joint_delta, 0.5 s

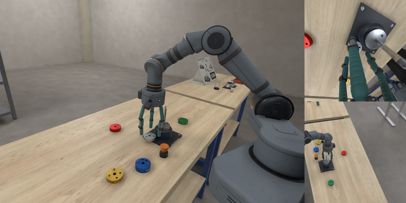R joints 45 -84 41 86 -16 62 24, 500 157 913, 1 1 -100, -3 -100 -1, 76. Torso joints 748. Base. Camera -79 516 1323, 79 -49 -36, -50 -86 7

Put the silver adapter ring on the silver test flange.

R504494535504508454520471 B500500500
